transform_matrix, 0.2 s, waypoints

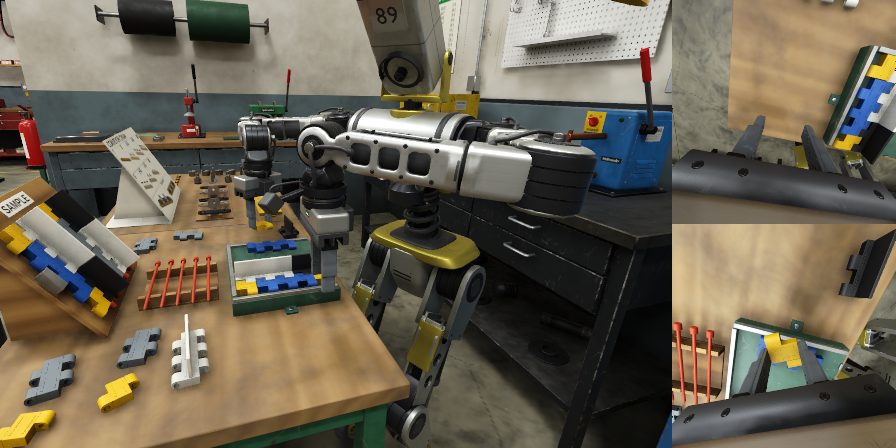R 312 -243 95, 0 0 -100, -100 -6 0, 38. L 426 135 131, 0 0 -100, -42 -91 0, 52. Base. Camera 773 540 412, -64 -69 -34, -74 67 2
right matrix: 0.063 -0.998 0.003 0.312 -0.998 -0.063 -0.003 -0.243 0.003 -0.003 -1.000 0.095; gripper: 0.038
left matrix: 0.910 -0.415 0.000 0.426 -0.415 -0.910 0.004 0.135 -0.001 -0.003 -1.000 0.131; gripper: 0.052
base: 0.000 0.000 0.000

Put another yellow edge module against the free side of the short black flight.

right matrix: -0.060 -0.998 0.006 0.306 -0.998 0.060 0.005 -0.197 -0.006 -0.005 -1.000 0.095; gripper: 0.000
left matrix: 0.910 -0.415 0.001 0.426 -0.415 -0.910 0.002 0.135 0.000 -0.002 -1.000 0.131
